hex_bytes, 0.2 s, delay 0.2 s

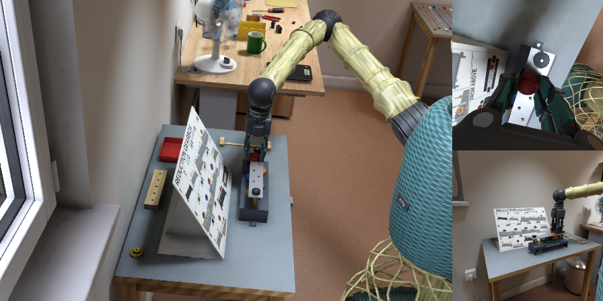R 163 996 1489, 0 100 -1, 100 0 -6, 37. Camera 1123, 4 55 83, 100 -7 0

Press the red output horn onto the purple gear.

802803844800800801FFF
